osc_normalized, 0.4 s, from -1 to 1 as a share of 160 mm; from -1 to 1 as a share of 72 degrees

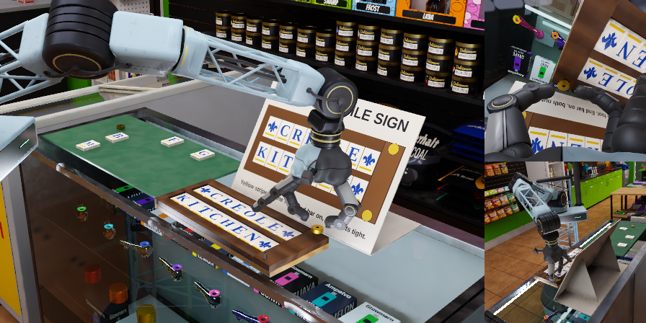R 879 -72 56, -4 1 -100, -91 40 4, 35, tips 0 -30 158, 30 124 157, 0 28 160, -30 125 157. Camera 817 -1238 678, -7 92 -39, 100 8 1

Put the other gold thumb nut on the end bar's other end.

[-0.153, 0.163, 0.118, 0.000, 0.000, 0.000, 0.54, 0.000, 0.000, 0.000, 0.000, 0.000, 0.000, 0.000, 0.000, 0.000, 0.000, 0.000, 0.000]
